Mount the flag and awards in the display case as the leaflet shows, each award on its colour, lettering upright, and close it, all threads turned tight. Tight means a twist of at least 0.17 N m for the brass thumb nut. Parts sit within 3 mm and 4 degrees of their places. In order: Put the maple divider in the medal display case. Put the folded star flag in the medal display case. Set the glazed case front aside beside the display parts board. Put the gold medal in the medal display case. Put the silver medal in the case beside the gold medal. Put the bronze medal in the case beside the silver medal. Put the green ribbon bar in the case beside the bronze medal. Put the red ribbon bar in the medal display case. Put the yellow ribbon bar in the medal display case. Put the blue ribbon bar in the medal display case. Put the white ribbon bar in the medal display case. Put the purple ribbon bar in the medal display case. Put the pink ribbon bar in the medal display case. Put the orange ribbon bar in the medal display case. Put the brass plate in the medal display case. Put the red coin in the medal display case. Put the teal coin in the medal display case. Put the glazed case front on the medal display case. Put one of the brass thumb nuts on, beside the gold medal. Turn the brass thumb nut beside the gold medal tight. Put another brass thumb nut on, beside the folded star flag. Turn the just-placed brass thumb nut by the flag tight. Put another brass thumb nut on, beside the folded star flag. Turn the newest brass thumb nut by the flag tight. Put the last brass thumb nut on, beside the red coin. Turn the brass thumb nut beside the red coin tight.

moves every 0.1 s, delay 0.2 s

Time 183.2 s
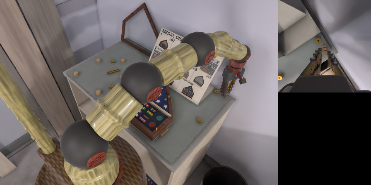C548 R622708441509600504596491526021e542593378

hold
hold
R500500500499496499500
R501501501499491499500
R500501501
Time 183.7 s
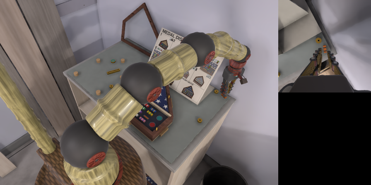C548 R623709441509599504594490533021e542593378

R500499499500497500500
hold
hold
hold
hold
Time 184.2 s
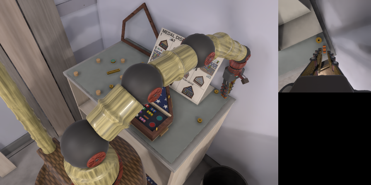C548 R623710441509599504591490541021e543595379

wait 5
R498498499
hold
hold
hold
R498503503500501500500
R498509506
R498514505500501500500
R499515502
R499511499
